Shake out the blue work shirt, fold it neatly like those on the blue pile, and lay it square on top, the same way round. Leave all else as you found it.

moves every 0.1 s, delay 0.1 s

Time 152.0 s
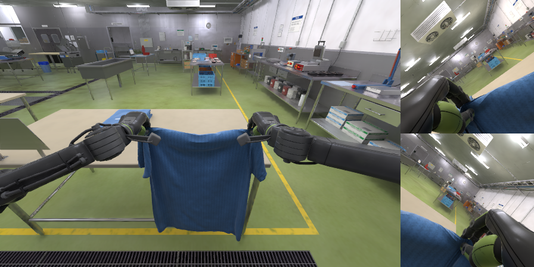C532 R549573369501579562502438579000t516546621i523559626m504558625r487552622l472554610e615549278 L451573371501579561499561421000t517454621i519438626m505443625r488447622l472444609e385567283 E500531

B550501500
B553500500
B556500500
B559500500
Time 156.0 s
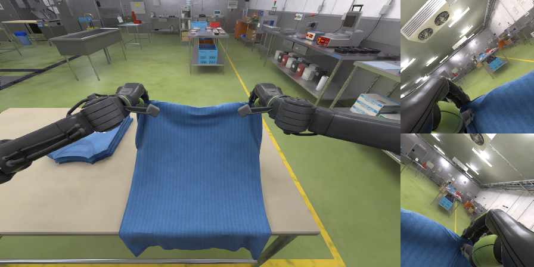C540 R549570370501579561502439579000t516546621i523559626m504558625r487552622l472554610e615546281 L451569372501579561499561421000t517454621i519438626m505443625r488447622l472444609e385564285 E500540

hold
hold
hold
hold
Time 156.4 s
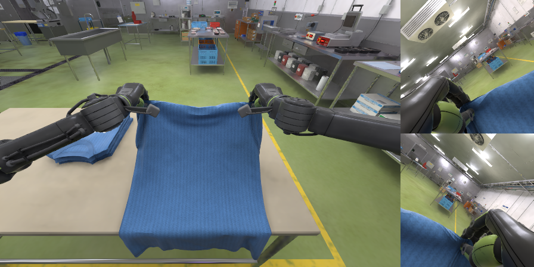C540 R549570370501579561502439579000t516546621i523559626m504558625r487552622l472554610e615546281 L451569372501579561499561421000t517454621i519438626m505443625r488447622l472444609e385564285 E500540

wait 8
R500498499
L500498499
Re500503500 Le501503501
R500498498e500506500 Le501506503
Re499508499 Le501508503
Re499508499 Le502508503
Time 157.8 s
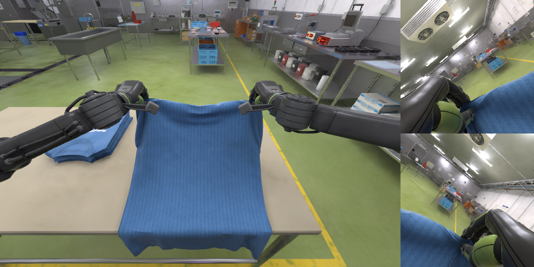C540 R549566370501579562502438579000t516546621i523559626m504558625r487552622l472554610e615544281 L451567372501579561499561421000t517454621i519438626m505443625r488447622l472444609e385562286 E500540

R500497499e499509500 L500497498e502509503
Re499509500 Le502509503
Re498510499 Le502509503
Re498511499 Le503510504
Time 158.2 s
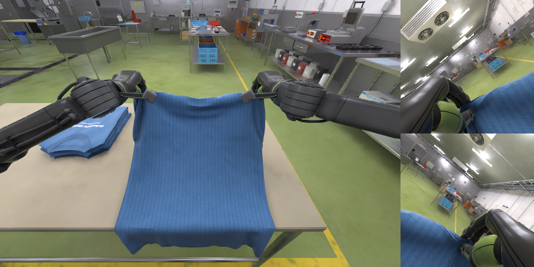C540 R549559370501579561502439579000t516546621i523559626m504558625r487552622l472554610e614541281 L451559371501579561499561421000t517454621i519438626m505443625r488447622l472444609e386559287 E500540

Re498512499 Le503512504
R500499498e498511500 L500498499e503511504
R500499499e498509500 Le503508503
Re498507500 L500499499e502506502
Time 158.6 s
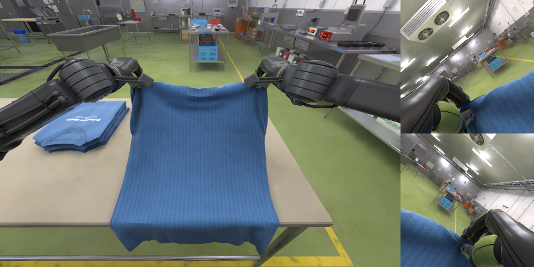C540 R549550370501579561502439579000t516546621i523559626m504558625r487552622l472554610e614537280 L451550372501579561499561421000t517454621i519438626m505443625r488447622l472444609e387555288 E500540

R500500499 Le501505501
hold
hold
hold
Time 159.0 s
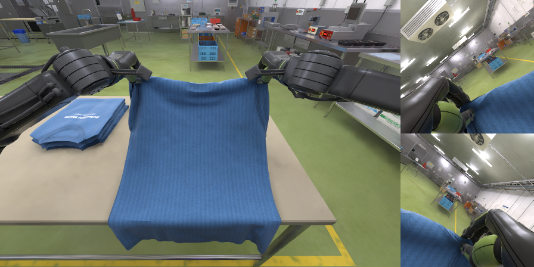C540 R549547370501579561502439579000t516546621i523559626m504558625r487552622l472554610e613536280 L451547372501579561499561421000t517454621i519438626m505443625r488447622l472444609e387554289 E500540

hold
hold
hold
R501500507501500500500 L500500507
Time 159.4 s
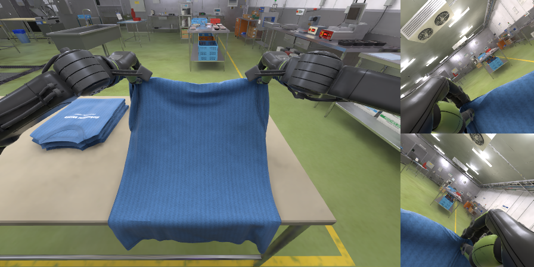C540 R549547370501579561502439579000t516546621i523559626m504558625r487552622l472554610e613536280 L451547372501579561499561421000t517454621i519438626m505443625r488447622l472444609e387554289 E500540

R501502516 L501502516501500500500
R502505526501500500500 L502505526502500500500
R502506533502500500500 L502506533503500500500
R502507534503500500500 L502507535503500500500
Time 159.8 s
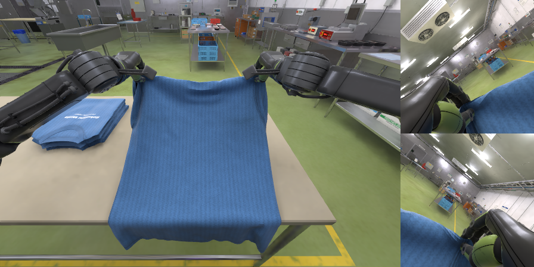C540 R550549379501578563502437578000t516546621i523559626m504558625r487552622l472554610e611537283 L451549381501578563499563422000t517454621i519438626m505443625r488447622l472444609e390555292 E500540

R502507534503500500500 L502508534
R502508534503500500500 L501508533503500500500
R501509533503500500500 L501509533503500500500
R501510533503500500500 L501510533503500500500e518504513
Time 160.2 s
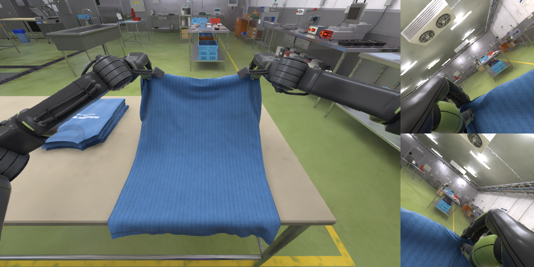C540 R551553395501576565502435576000t516546621i523559626m504558625r487552622l472554610e605540290 L452553396501576565499565424000t517454621i519438626m505443625r488447622l472444609e397558297 E500540

R500510533503500500500 L501510533503500500500e518502512
R500511533 L500511532
R500512532502500500500 L500511532502500500500
R500514531 L500513532502500500500
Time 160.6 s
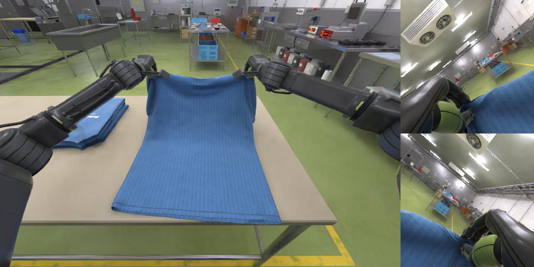C541 R551558410501574567501433574000t516546621i523559626m504558625r487552622l472554610e597544296 L452558412501574567498567426000t517454621i519438626m505443625r488447622l472444609e405559302 E500540

R500514531502500500500 L500514532502500500500
R500515532 L500516531502500500500
R500516531502500500500 L501516530502500500500
R500513524 L501513524
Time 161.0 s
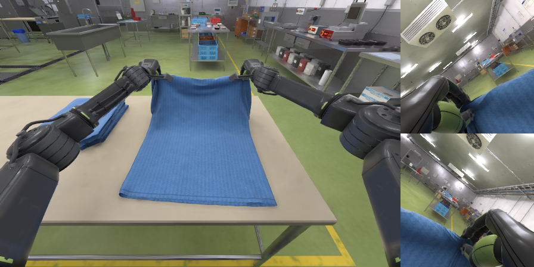C541 R551566424501573568501432573000t516546621i523559626m504558625r487552622l472554610e586548303 L453566426501573568498568427000t517454621i519438626m505443625r488447622l472444609e417561307 E500540

R500509516502501500500 L500508516
R500502506 L500503506
R500499500
hold
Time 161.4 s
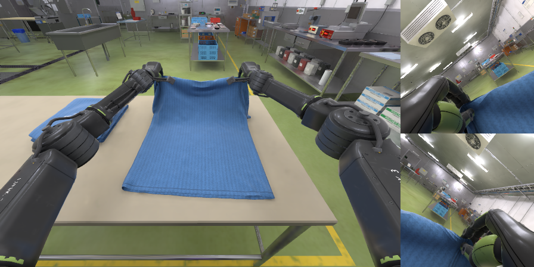C541 R551569431501572569502431572000t516546621i523559626m504558625r487552622l472554610e576551307 L453569432501573569498569427000t517454621i519438626m505443625r488447622l472444609e426560310 E500540

L500498498501500500500
hold
hold
hold
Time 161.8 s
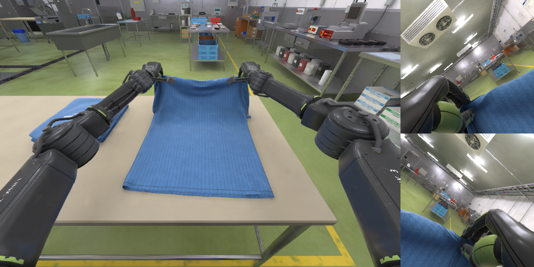C541 R551569431502572570502430572000t516546621i523559626m504558625r487552622l472554610e576552307 L453569433501572569498569428000t517454621i519438626m505443625r488447622l472444609e426561310 E500540

hold
hold
R500499497
hold
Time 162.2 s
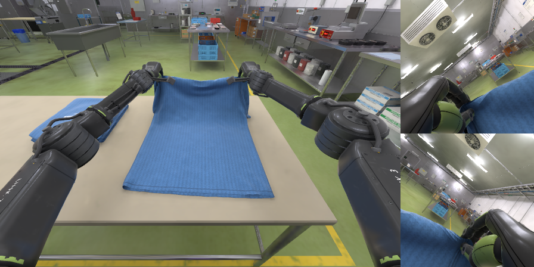C541 R551569431502572570502430572000t516546621i523559626m504558625r487552622l472554610e576552307 L453569433501572569498569428000t517454621i519438626m505443625r488447622l472444609e426561310 E500540

L500499498
hold
hold
R500488494 L499488494
R500476489 L499476488
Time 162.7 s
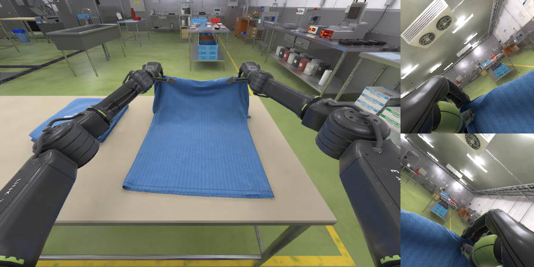C541 R551569430501572570502430572000t516546621i523559626m504558625r487552622l472554610e577552307 L453569433501572569498569428000t517454621i519438626m505443625r488447622l472444609e426561310 E500540

R500463482 L499462482e483484496
R500454478 L500454478501500500500e482480494
R500450475 L500451475e483479494
R500452474501500500500 L500452474
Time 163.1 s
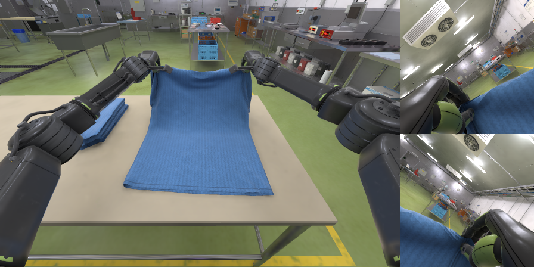C541 R551555424502572570502430571000t516546621i523559626m504558625r487552622l472554610e584543304 L453555426501571570498570429000t517454621i519438626m505443625r488447622l472444609e419555308 E500540

R500454474 L500453474500500500500
R500455473 L500454473
R500456471e511475485 L499456472501500500500
R500456470501499500500 L500456471
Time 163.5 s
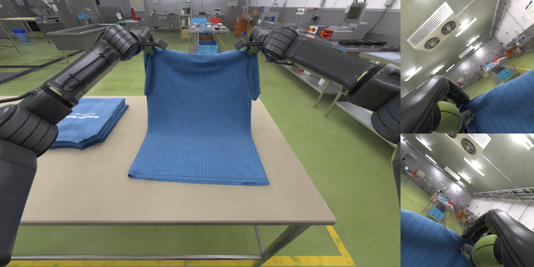C541 R551534413502571571502429571000t516546621i523559626m504558625r487552622l472554610e590533298 L453534415501571570499570429000t517454621i519438626m505443625r488447622l472444609e412546305 E500540

R500457469 L500457469501500500500
R500459468501500500500 L500458468501500500500e491479490
R500458467 L499459466501500500500
R499459465501500500500 L499460464501500500500
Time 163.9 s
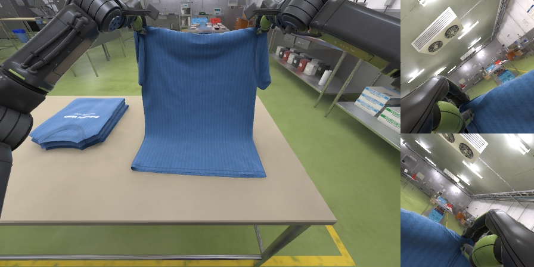C541 R551516400501570572502428570000t516546621i523559626m504557625r487552622l472554610e595523291 L452516402501570572499572430000t517454621i519438626m505443625r488447622l472444609e407538301 E500540

R500461463502500500500 L499461464501500500500
R500462462 L500461463501500500500
R500462461501500500500 L500462461502500500500
R499464462 L500464461
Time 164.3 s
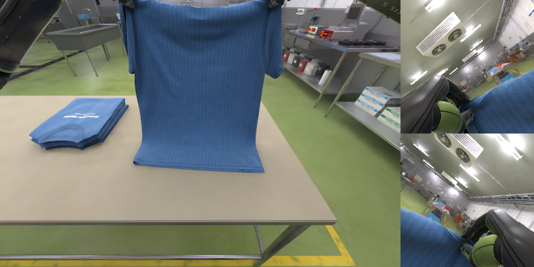C540 R551498385501568573502427568000t516546621i523559626m504557625r487552622l472554610e599516283 L452498387501568573499573432000t517454621i519438626m505443625r488447622l472444609e404530297 E500540

R500471468501500500500 L499471467501500500500e496483490
R500480476 L500480476
R500490488 L500490488
R500497497
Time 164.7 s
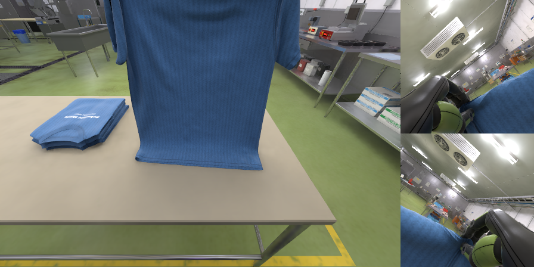C540 R550486371501567574502426567000t516546621i523559626m504557625r487552622l472554610e601512278 L452486373501567575499575433000t517453621i519438626m505443625r488447622l472444609e402524293 E500540

hold
hold
hold
B496500500
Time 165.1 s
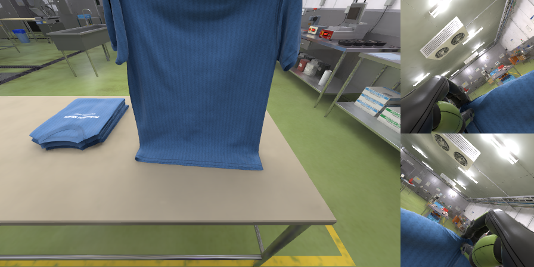C540 R550486371501567574502426567000t516546621i523559626m504557625r487552622l472554610e601511277 L452486372501567574499574433000t517453621i519438626m505443625r488447622l472444609e402524292 E500540

B488500500
B478500500
B468500500
B460501500
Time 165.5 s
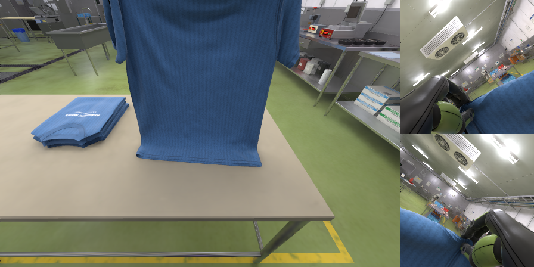C541 R550486370501567574502426567000t516546621i523559626m504557625r487552622l472554610e601511275 L452486372501567574499574433000t517453621i519438626m505443625r488447622l472444609e402523291 E500540

B453501499
B446500499
B441500500
B437501500
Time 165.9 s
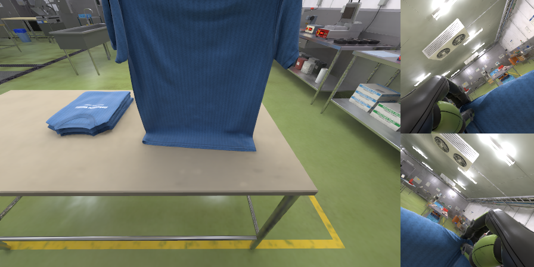C541 R550486370501567574502426567000t516546621i523559626m504557625r487552622l472554610e602511276 L452486372501567574499574433000t517453621i519438626m505443625r488447622l472444609e402523292 E500540

R500499498 B434501499
B432501499
B433500500
B433500500
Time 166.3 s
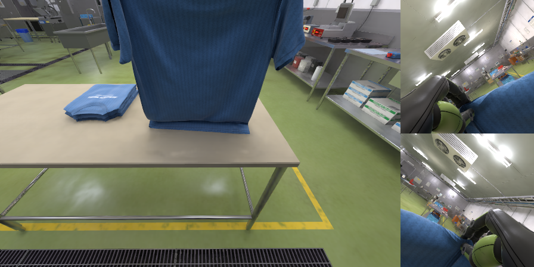C540 R550486370501567574502426567000t516546621i523559626m504557625r487552622l472554610e601511277 L452486372501567574499574433000t517453621i519438626m505443625r488447622l472444609e402524293 E500540

B436501499
B440501499
B444500500
B450500500
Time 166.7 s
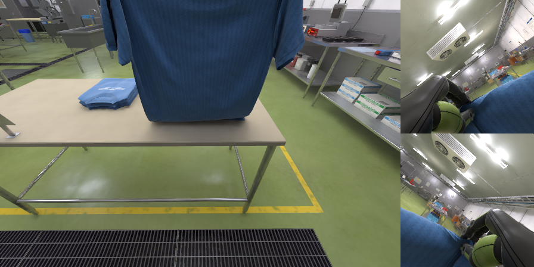C540 R550486371501567574502426567000t516546621i523559626m504557625r487552622l472554610e601511278 L452486373501567574499574433000t517453621i519438626m505443625r488447622l472444609e402524293 E500540

B458501500
B467501500
B475500500
B484500500
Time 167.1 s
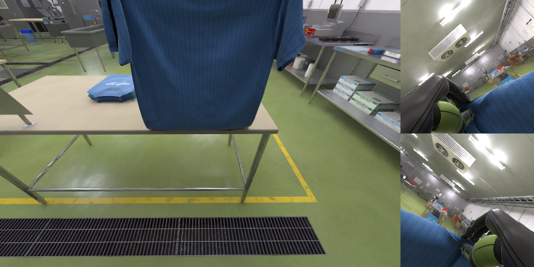C540 R550485371501567574502426567000t516546621i523559626m504557625r487552622l472554610e601511278 L452485373501567574499575433000t517453621i519438626m505443625r488447622l472444609e402524294 E500540

B493500500
hold
hold
hold
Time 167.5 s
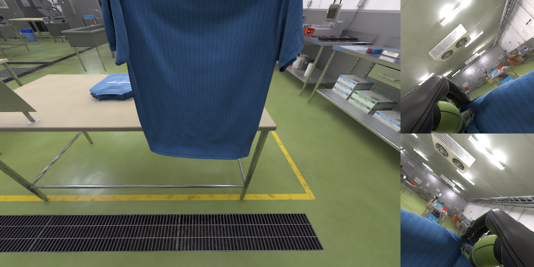C540 R550486371501567574502426567000t516546621i523559626m504557625r487552622l472554610e601511278 L452486373501567574499574433000t517453621i519438626m505443625r488447622l472444609e402524293 E500540

hold
hold
hold
hold
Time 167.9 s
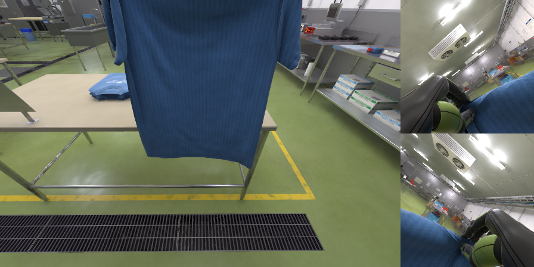C540 R550486370501567574502426567000t516546621i523559626m504557625r487552622l472554610e601511277 L452486372501567574499574433000t517453621i519438626m505443625r488447622l472444609e402524293 E500540

hold
R500509499 L500509499
R500521499499500500500 L500521499499500500500
R500533500498500500500 L500533500498500500500
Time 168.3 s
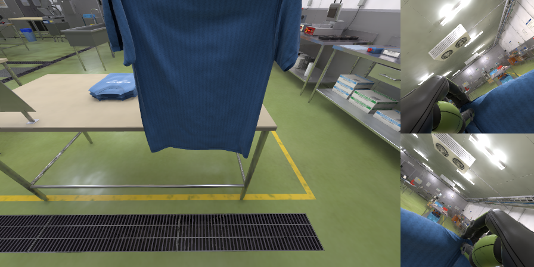C540 R550487370501567574502426567000t516546621i523559626m504557625r487552622l472554610e602512277 L452487372501567574499574433000t517453621i519438626m505443625r488447622l472444609e401525293 E500540

R499542500497500500500 L500542500497500500500
R500546500497500500500 L499546500497500500500
R500547500497500500500 L499546500497500500500e486521496
R500546500497500500500 L500546500497500500500e487520495
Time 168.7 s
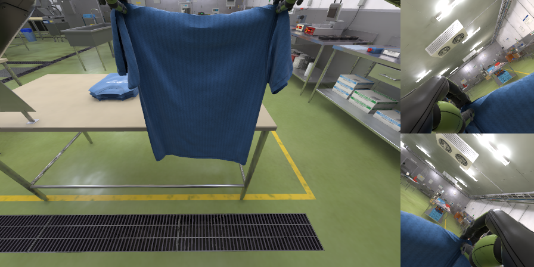C540 R550505371501570572502428570000t516546621i523559626m504557625r487552622l472554610e607519277 L452505373501570572499572430000t517454621i519438626m505443625r488447622l472444609e396534293 E500540

R500545500497499500500 L500546499497500500500e489521496
R500547501497499500500 L500546500497500500500e489523496
R500547501497500500500 L500547501497500500500e491521496
R500546501497500500500 L500547500497500500500
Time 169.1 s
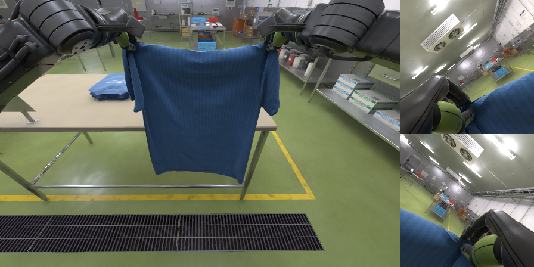C540 R550527371501573569501431573000t516546621i523559626m504557625r487552622l472554610e612527278 L452526373501573569499569427000t517454621i519438626m505443625r488447622l472444609e390544291 E500540

R500546500497500500500 L500546500497500500500
R500546500497500500500 L499546500497500500500
R500547500497500499500e503515503 L500546500497500500500
R500546501497500499500 L500546500497500500500
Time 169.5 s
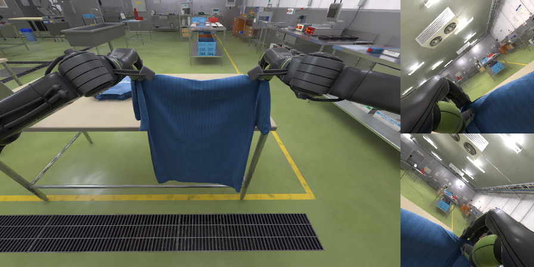C540 R550548372501576565502435576000t516546621i523559626m504557625r487552622l472554610e614536279 L452548373501576565499565424000t517454621i519438626m505443625r488447622l472444609e387553289 E500540

R500544500497500500500 L500544500497500500500e497517496
R500536500 L500535500e497512496
R500525500498500500500 L500525499498500500500
R500512499 L500513499
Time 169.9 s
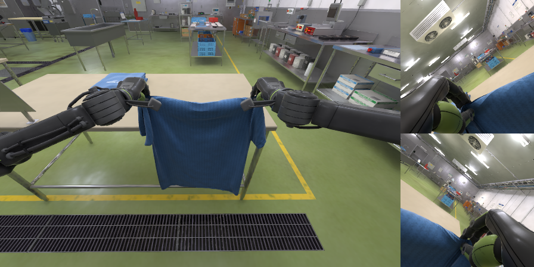C540 R550567372501578562501438578000t516546621i523559626m504557625r487552622l472554610e615542281 L452567373501578562499562422000t517454621i519438626m505443625r488447622l472444609e386561287 E500540

hold
hold
hold
hold
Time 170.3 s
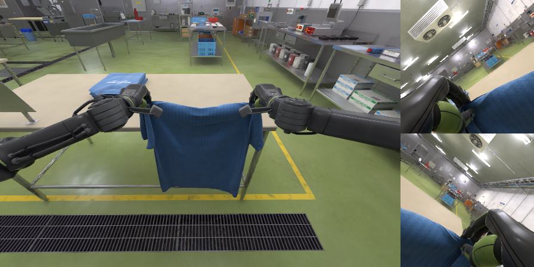C540 R550571372501579561501439579000t516546621i523559626m504557625r487552622l472554610e615544281 L452571373501579561499561421000t517454621i519438626m505443625r488447622l472444609e386563287 E500540

hold
R500499500 L499498500
hold
hold
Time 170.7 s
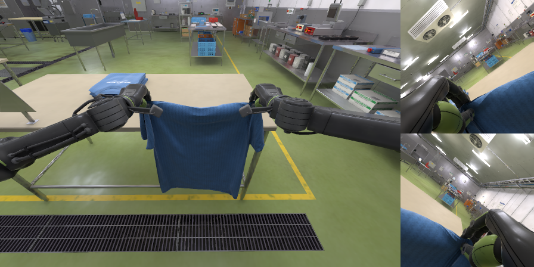C540 R550571372501579561501439579000t516546621i523559626m504557625r487552622l472554610e614544281 L452571374501579561499561421000t517454621i519438626m505443625r488447622l472444609e386562287 E500540

R500498499
hold
hold
R500499506 L500499506
